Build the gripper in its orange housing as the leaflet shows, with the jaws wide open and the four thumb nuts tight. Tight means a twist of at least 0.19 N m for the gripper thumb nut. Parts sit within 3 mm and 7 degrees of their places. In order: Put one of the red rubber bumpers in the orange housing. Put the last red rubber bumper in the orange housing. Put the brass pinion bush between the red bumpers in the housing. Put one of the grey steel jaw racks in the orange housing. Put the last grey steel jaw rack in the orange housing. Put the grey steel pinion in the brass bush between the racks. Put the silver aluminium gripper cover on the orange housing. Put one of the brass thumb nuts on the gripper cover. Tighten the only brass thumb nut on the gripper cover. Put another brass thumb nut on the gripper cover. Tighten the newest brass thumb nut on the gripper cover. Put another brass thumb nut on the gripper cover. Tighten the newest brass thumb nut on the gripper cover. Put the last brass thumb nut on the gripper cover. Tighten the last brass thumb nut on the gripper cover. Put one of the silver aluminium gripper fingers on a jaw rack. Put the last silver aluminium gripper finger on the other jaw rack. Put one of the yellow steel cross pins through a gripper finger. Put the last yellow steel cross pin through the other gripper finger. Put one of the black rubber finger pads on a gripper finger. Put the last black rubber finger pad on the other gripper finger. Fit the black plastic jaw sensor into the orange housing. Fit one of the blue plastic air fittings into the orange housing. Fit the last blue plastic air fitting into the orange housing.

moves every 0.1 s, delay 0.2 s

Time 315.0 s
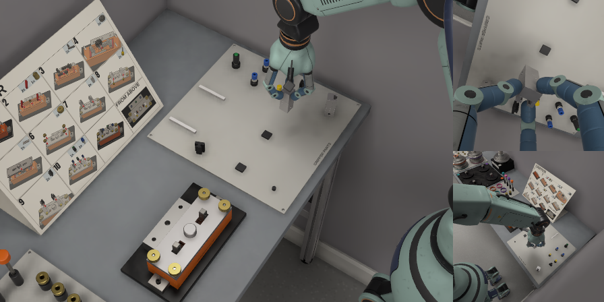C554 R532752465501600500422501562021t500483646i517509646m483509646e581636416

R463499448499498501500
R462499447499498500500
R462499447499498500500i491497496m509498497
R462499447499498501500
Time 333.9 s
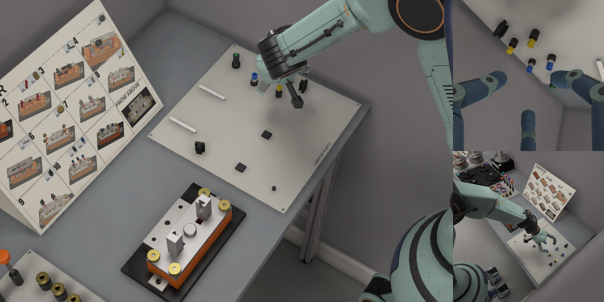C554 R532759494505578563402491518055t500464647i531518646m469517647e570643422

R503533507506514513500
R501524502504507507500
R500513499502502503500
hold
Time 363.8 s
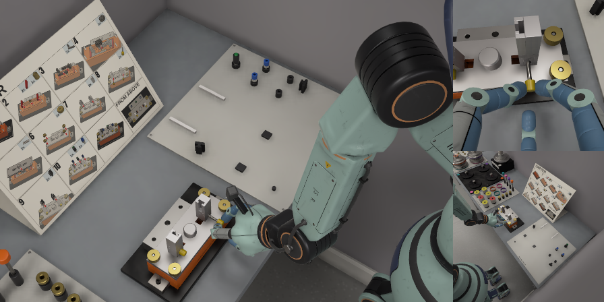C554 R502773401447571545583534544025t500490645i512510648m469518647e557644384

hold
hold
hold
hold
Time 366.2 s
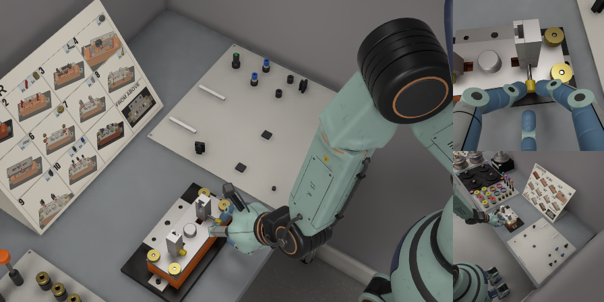C554 R501773402448574544584534542025t500490645i512510648m469518647e557644385

R496500503
R496500502
R496500502
R496500503
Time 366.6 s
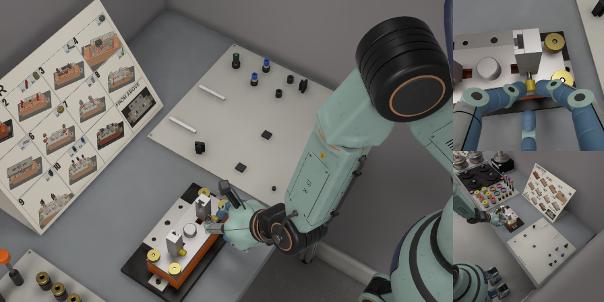C554 R499773403448574544584534542025t500490645i512510648m469518647e557644386

R496500503
R496500503
Rt500499502
R499500501t500500502
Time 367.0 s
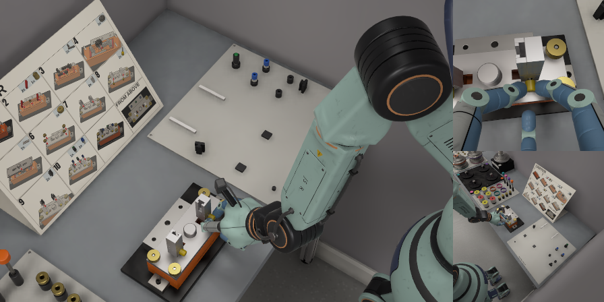C554 R497773404448574544584534542025t500490645i512510648m469518647e557644386

hold
Rt500499501
Rt500496499i504502500
Ri503502500
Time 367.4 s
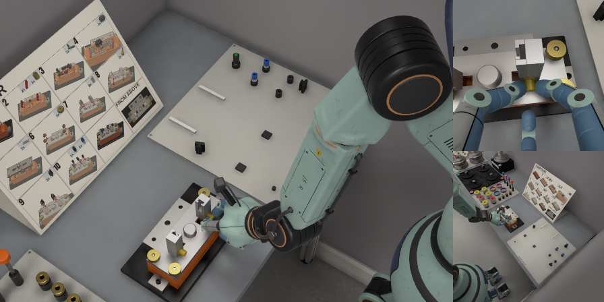C554 R497773404448574544584534542026t500489647i512510648m469518647e557645387

Rt500496499i503502500
Rt500496499i504503500
Rt500494500i505503501
Rt500495501i506503502
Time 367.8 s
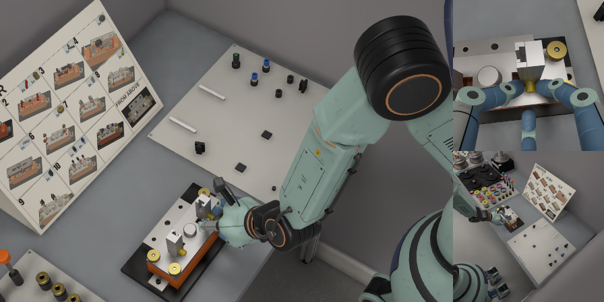C554 R497773404448574544584534542030t500485645i514510647m469518647e556645387

Ri506503502
Rt500499501i504503502
Ri503503502
Ri502503502
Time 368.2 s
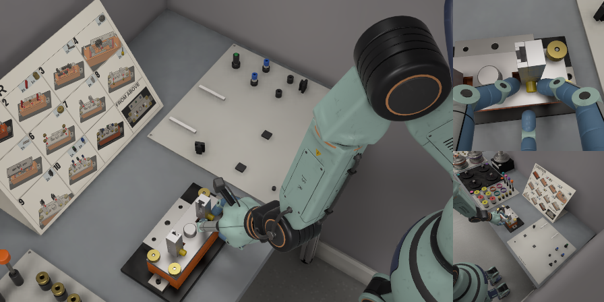C554 R497773404448574544584534542034t500480646i515511647m469518647e556645387

Ri501503502
hold
Ri502504502
R501501500i503504502
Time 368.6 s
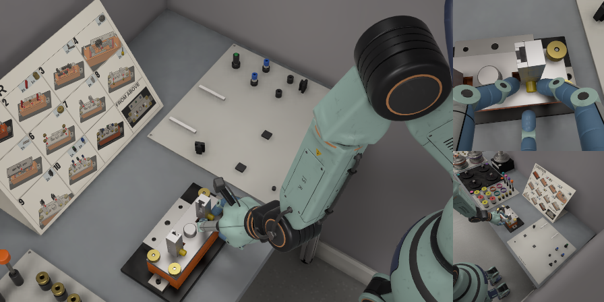C554 R497773404448573544584534542033t500480646i515511648m469518647e557645387

R505499497i504505502
R510496494499501500500i504506501
R516488493495505501500i503507500
R520481495491510502500i501506499
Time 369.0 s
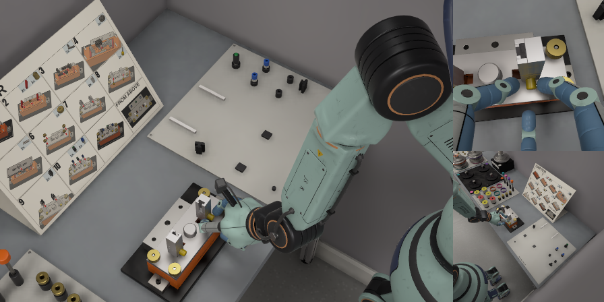C554 R499772403448574544584534542035t500480646i517511649m469518647e558643386

R519472504486515503500i499500498
R515466514482520503500i499496498
R506470523480523503500t500501500i500495499
R498481528480525503500i501496499
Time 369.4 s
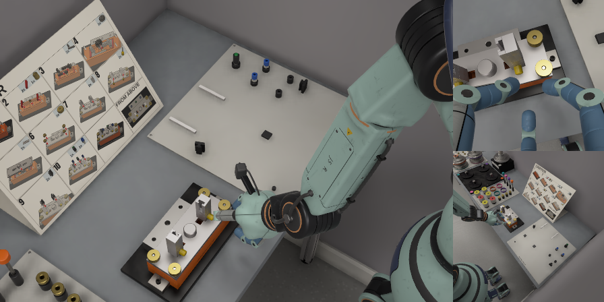C554 R507761404454580539589543516036t500480646i517515647m469518647e575634390

R492490532481526502500
R489495533482526501500
R488499533483526501500
R487502533483527500500
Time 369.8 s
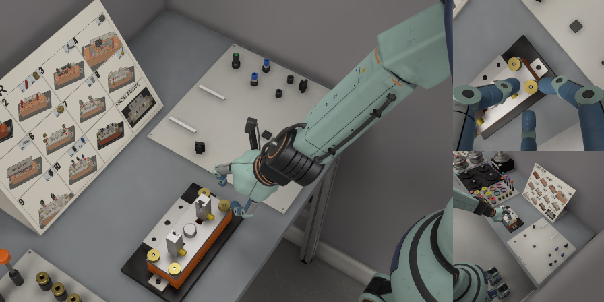C554 R505756417465589530584544469035t500481646i518511646m469518647e581632396

R486503534484528499500
R485504534485528499500
R485505535486529498500
R485506535487529497500
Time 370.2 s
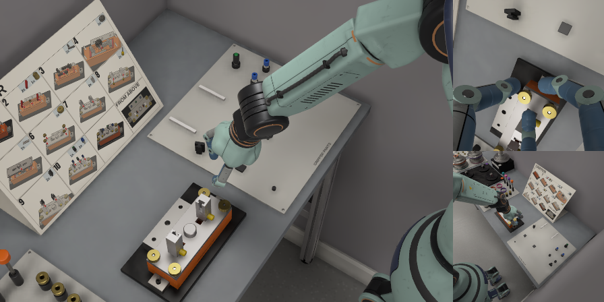C554 R499757432476595521562531428035t500481646i518511646m469518647e573636403

R485507534488529497500
R485510534489529496500
R486514532490530495500
R487519529492529495500
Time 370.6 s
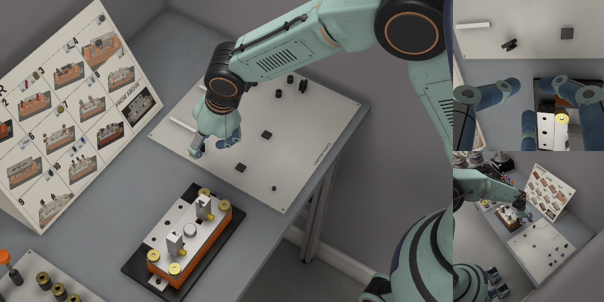C554 R492760446488599510525513404035t500481646i518511646m469518647e562644413

R489526524493527495500
R492531519494523495500
R496527511497515497500
R499520504499508499500
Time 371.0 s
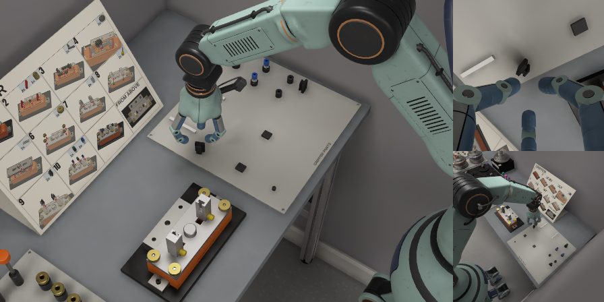C554 R488771457499600501486501401035t500481646i518511646m469518647e551658422

R500511500
hold
hold
R500499500500500500500
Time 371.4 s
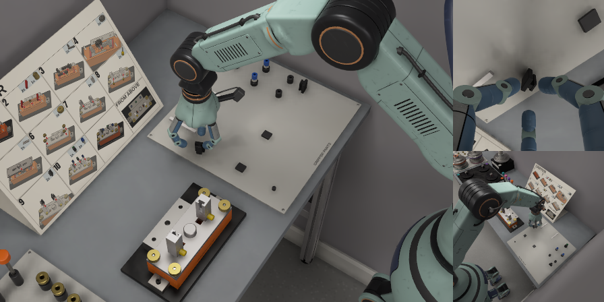C554 R488777458500600500479500402035t500481646i518511646m469518647e549662424

hold
R500501500t500495500i503501500m510494500
R500505500500499500500
R500509500i503501500
R500510500t500498500
R500509500
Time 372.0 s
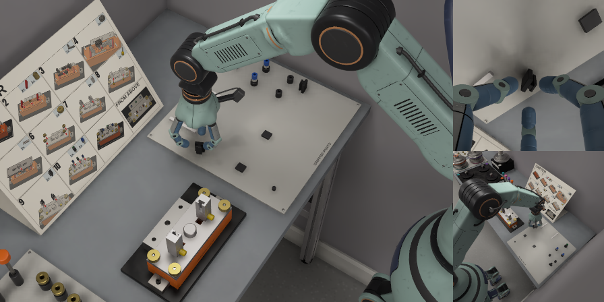C554 R488777458500600500479500402033t500477646i520511646m475514647e548662424

R500506499
hold
R500500500
hold
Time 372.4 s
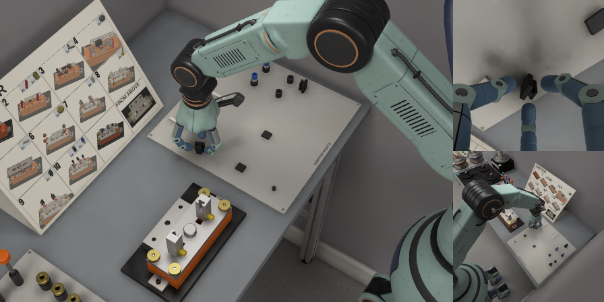C554 R488781458500600500479500402033t500475647i521512646m479512647e547664425

Rt500505500i496498500m504497500
hold
Rt500505500i496498500m505497500
Rt500505500i496498500m505497500
Rt500505500i496498500m505497500
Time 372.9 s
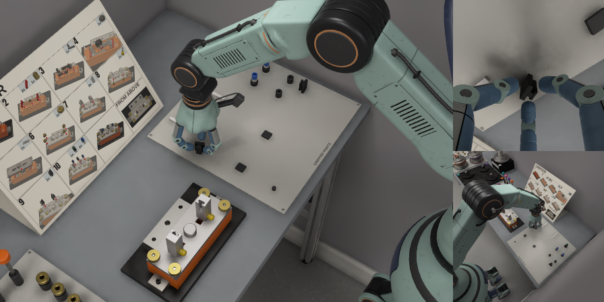C554 R488781458500600500479500402024t500480647i518510647m483510647e547664425

Rt500505500i496498500m505497500
Rt500505500i496497500m505497500
Rt500505500i496497500m505497500
Rt500501500i499499500m503499499
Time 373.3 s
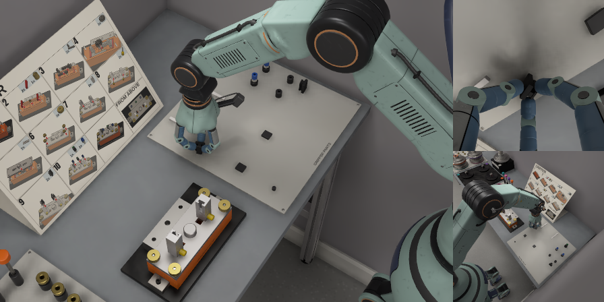C554 R488781458500600500479500402014t500486647i514508647m487507647e547664425

Rt500503498i494497497m507497496
Rt500506496i491495494m510494493
Rm510495494
Rm509495495
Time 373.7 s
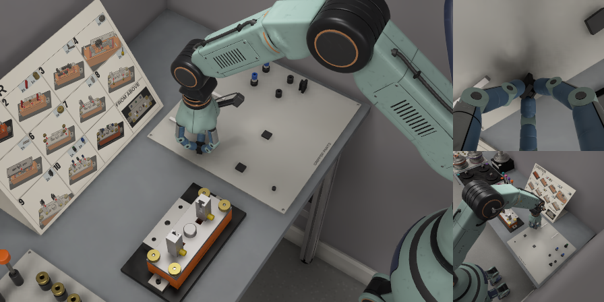C554 R488781458500600500479500402011t500487646i513507647m489506647e547664425

Ri492497496
hold
hold
R500493500
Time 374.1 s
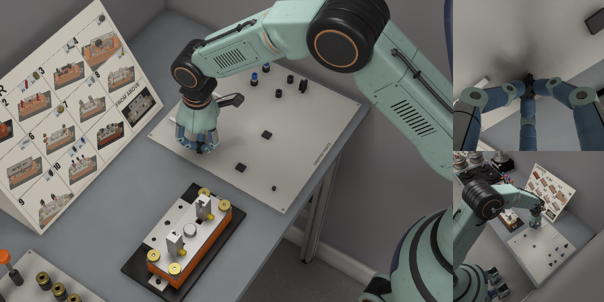C554 R488781458500600500479500402011t500487646i513507646m489506647e547664425

R500483500
R500471499500501500500
R500461498500503500500
R499452491500505499500
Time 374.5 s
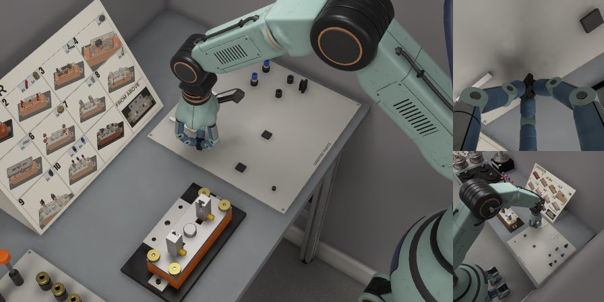C554 R488774458500600500479500402011t500487646i513507646m489506647e550660424

R497449481500507499500
R495456467499508500500
R494466455499509500500
R493480447500509499500
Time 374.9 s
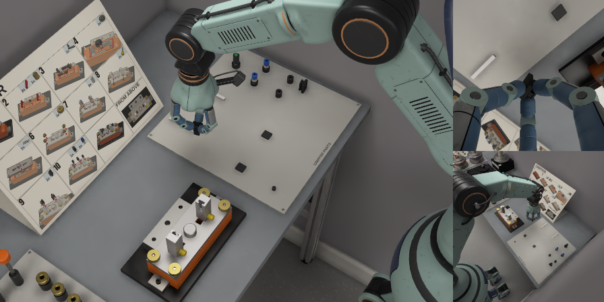C554 R486754449500600500470500405011t500487646i513507646m489506647e556651417

R493491442500508499500
R492496441499507500500
R493496441499507500500
R493497441499507500500
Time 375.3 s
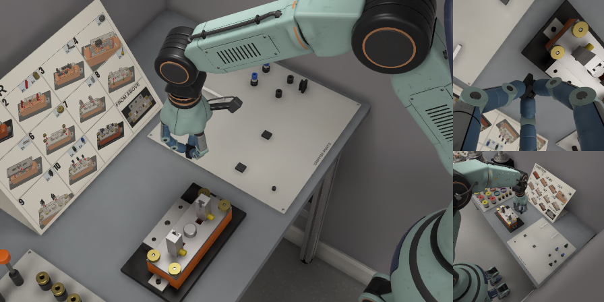C554 R483748425501600501458501409011t500487646i513507646m489506647e558645406

R493498442499506500500
R493501445499505500500
R494504453499504500500
R496509471
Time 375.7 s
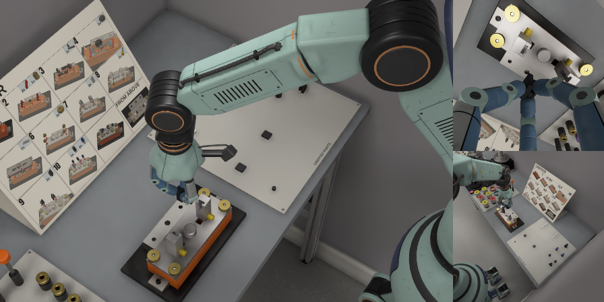C554 R481747403501600501450501413011t500487646i513507646m489506647e558644399

R499513487499501500500
R500510497
hold
hold
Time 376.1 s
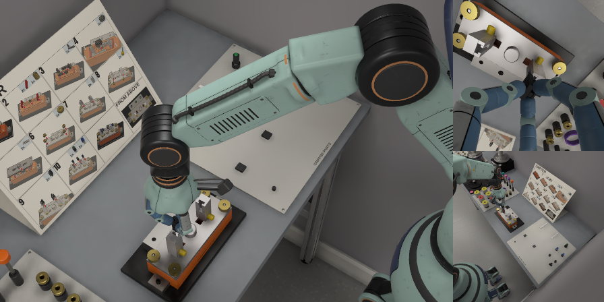C554 R480751392501600500447501415011t500487646i513507646m489506647e555646394

hold
R500501500500499500500
R499503500500497501500
R499505501500497501500
R499505501500498500500
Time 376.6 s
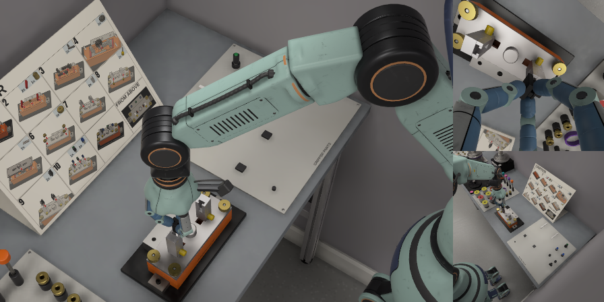C554 R480752392501600500448500414011t500487646i513507646m489506647e555646394

R500504500
R500504500
R500505500m509497495
R500505500
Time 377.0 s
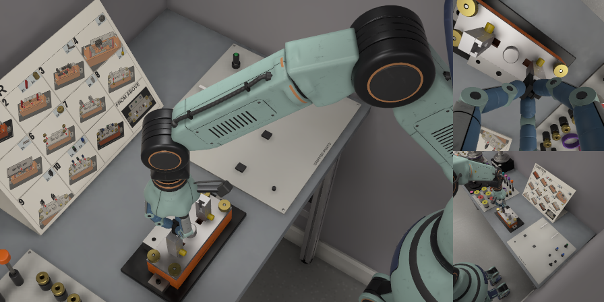C554 R479753392500600500451500413011t500487646i513507646m489506647e554647394

R500505500
R500505500
R500505500
R500504500
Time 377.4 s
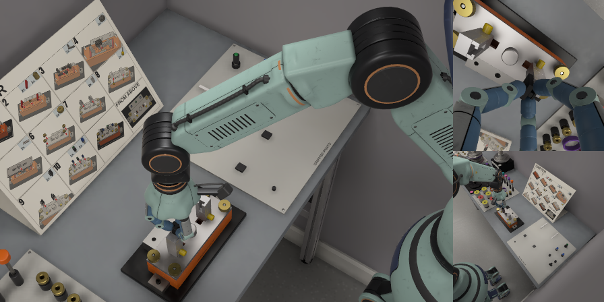C554 R479756392501600500451500413011t500488646i513507646m489506646e553648394

R500503500
hold
hold
Rt500504498i494497497m507497497
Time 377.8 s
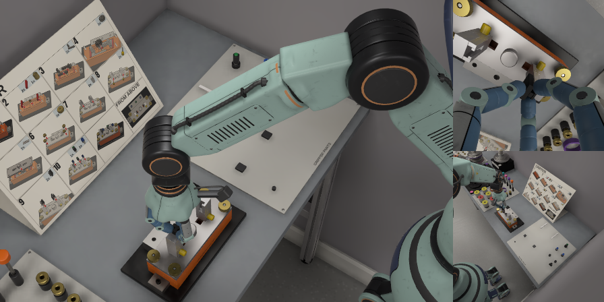C554 R479757392500600500451500413011t500488646i513507646m489506646e552648394

Rt500501499i498499499m502499499
Rt500499500i501501500m499501500
Rt500497500i503502500m497502500
Rt500495500i504502500m496503500
Rt500492500i507504500m492505500
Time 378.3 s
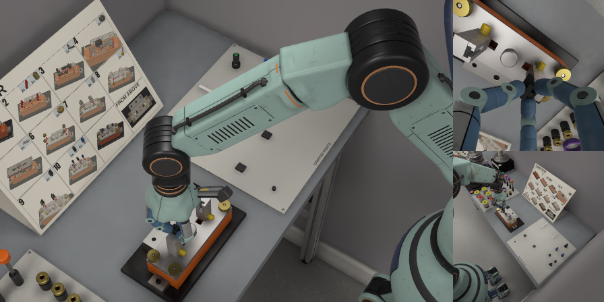C554 R479757392500600500451500413013t500486646i514508646m488507646e553648394

Ri504502500
Ri502501500m496502500
hold
hold
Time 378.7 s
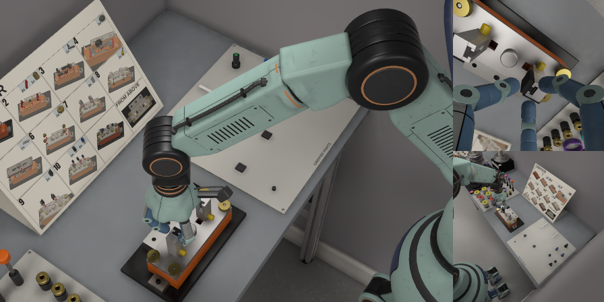C554 R479757392500600500451500413028t500479646i520511646m481511646e552648394

R500492500t500497500i501501500m498501500
R502485504500502500500
R510484516500505500500
R519488530500508500500
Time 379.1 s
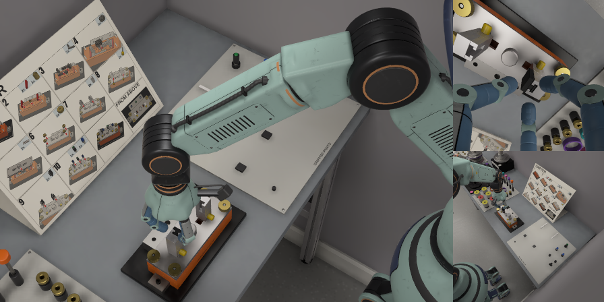C554 R480754393500600500450500414032t500476646i520512646m479512646e554647394

R527493542500512500500
R531499550500514500500
R532501553500516500500
R532501553501517499500
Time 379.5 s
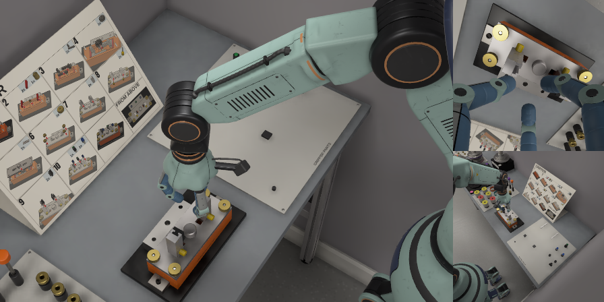C554 R490751410500600499436499423033t500475646i521512646m479512646e563641400

R533501552501518499500
R533502552501519499500
R533502553501520499500
R533501553500520499500
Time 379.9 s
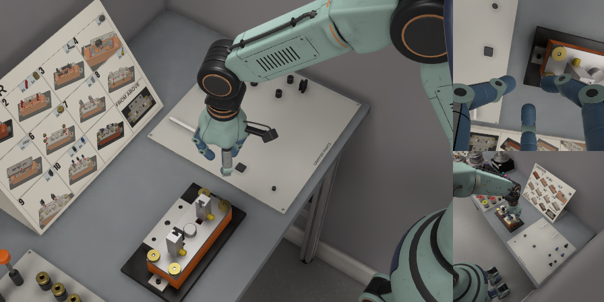C554 R505752432500600500418500443033t500475646i521512646m479512646e570638407

R533501553500521500500
R533502553501521500500
R533502553501522499500
R533501553501521499500
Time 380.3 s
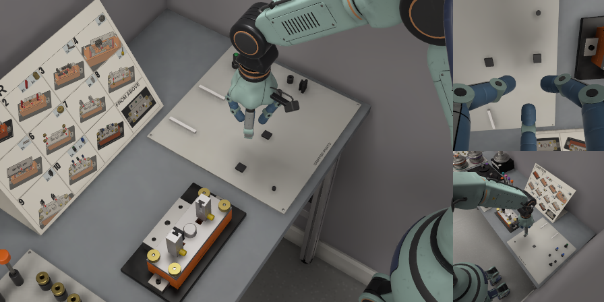C554 R517752452500600499405499468033t500475646i521512646m479512646e574637413

R533502553501521499500
R533502553501521499500
R532503552501520499500
R532507553501520499500
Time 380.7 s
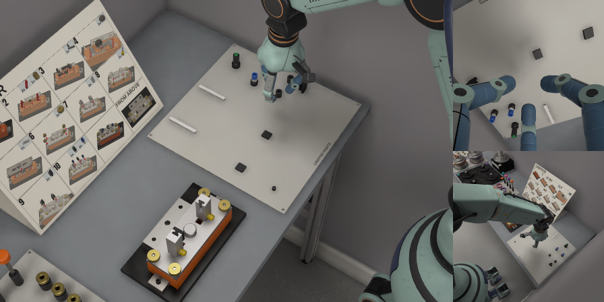C554 R533753478500600499400500503033t500475646i521512646m479512646e578640424

R530518548501520500500
R526530541501519500500
R518541530501517499500
R510545518501513499500
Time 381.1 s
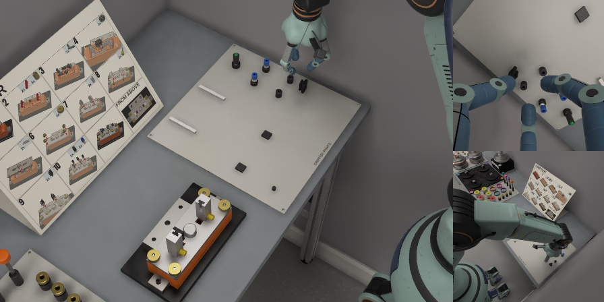C554 R545758497500600499404500529033t500475646i521512646m479512646e580644433

R504537508501508500500
R501525502
R500512500501501500500
hold
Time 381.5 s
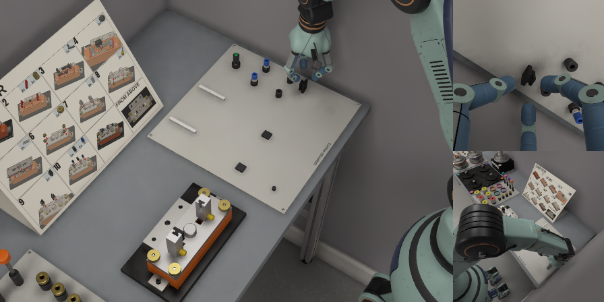C554 R549776504501600499411501545033t500475646i521512646m479512646e577655446

hold
hold
R500505500
R500510499500501500500
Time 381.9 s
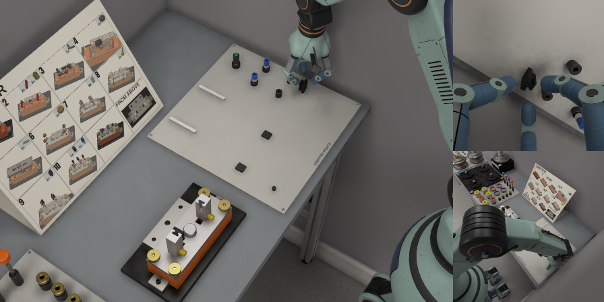C554 R549776504501600500411501545033t500475646i521512646m479512646e577655446

R500512499
R500510500
hold
hold
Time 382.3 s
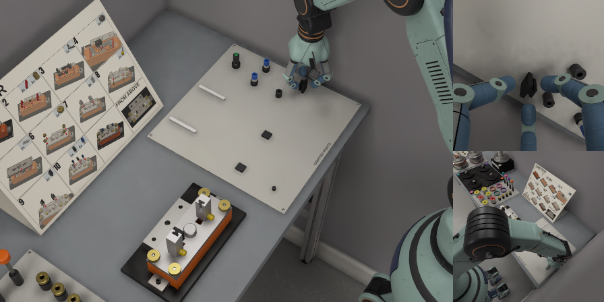C554 R549781504501600500411501546033t500475646i521512646m479512646e576657448

R500500500
hold
Rt500504500i496498500m504498500
hold
Ri496498500m504498500
Rt500504500i496498500m504498500
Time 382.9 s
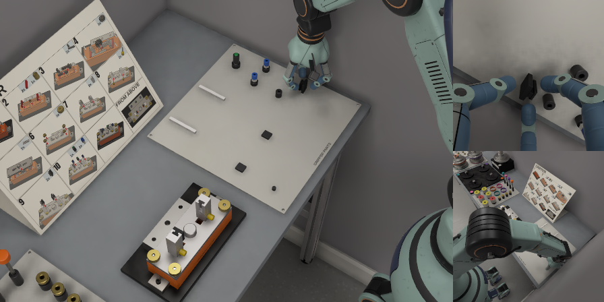C554 R549781504501600500411501546029t500477646i519511646m480512646e576657448

Ri496498500m504498500
Rt500504500i496498500m504498500
Rt500504500i496497500m504497500
Ri496497500m504497500
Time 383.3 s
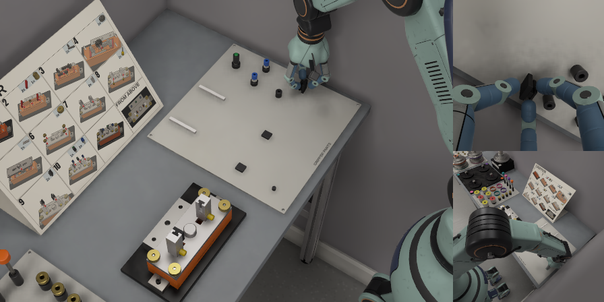C554 R549781504501600500411501546019t500482646i515509646m485509646e576657448

Rt500504501i500499500m502499500
Rt500504501i500501500m500501500
Rt500500499i496498498m503498498
Rt500502498i491495496m508495496
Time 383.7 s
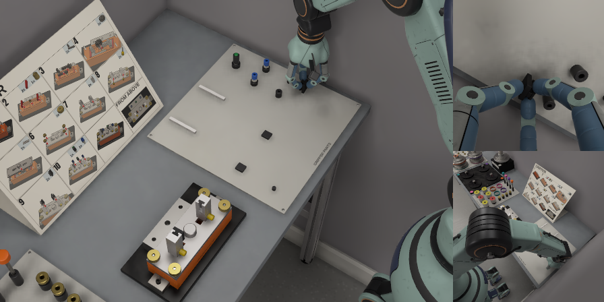C554 R549781504501600500411501546014t500485646i513507647m487507647e576657448

Rt500504497i489494495m510494495
hold
Rt500505497i491497496m509497496
hold
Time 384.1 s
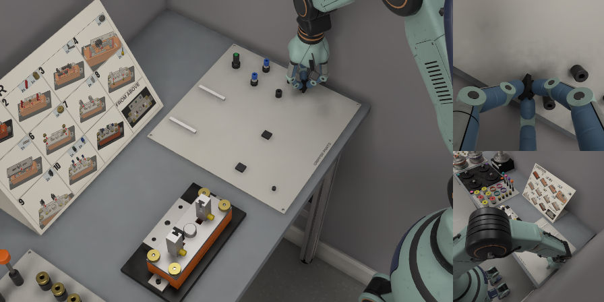C554 R549781504501600500411501546011t500486646i512505646m488506646e576657448

hold
R500492500500501500500
R500482500500502500500
R499468499500505500500
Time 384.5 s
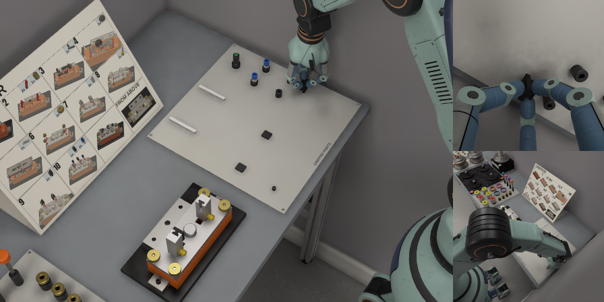C554 R549781504501600500411501546011t500486645i512506646m488506646e576657447

R498457497500509500500
R493448489500515500500
R488448479500521500500
R479457466499525500500
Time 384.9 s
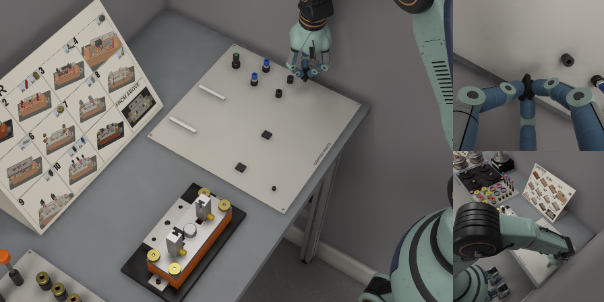C554 R549766503501600500417500555011t500486645i512506646m488506646e580648439

R473472456499526500500
R469485450499526500500
R467493446499526500500
R466498446499525500500
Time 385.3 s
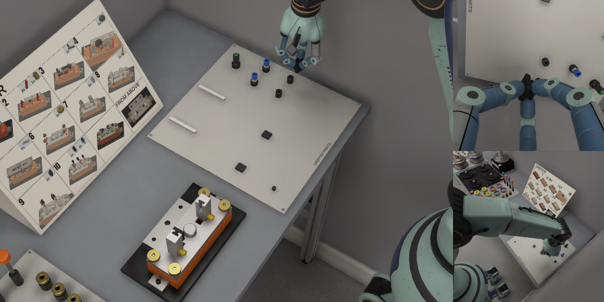C554 R539749487501600501443500582011t500486645i512506646m488506646e580639425

R466499446500526500500
R466499446500526501500
R467498446499525501500
R466499445499525501500
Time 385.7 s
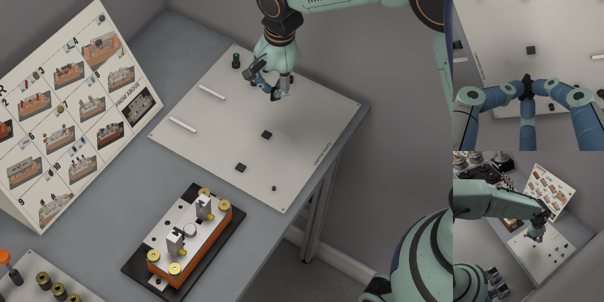C554 R525748464502600501477499597011t500486645i512506646m488506646e578636415

R466499446499524500500
R467499446499523500500
R467499447499522501500
R466499446499521501500
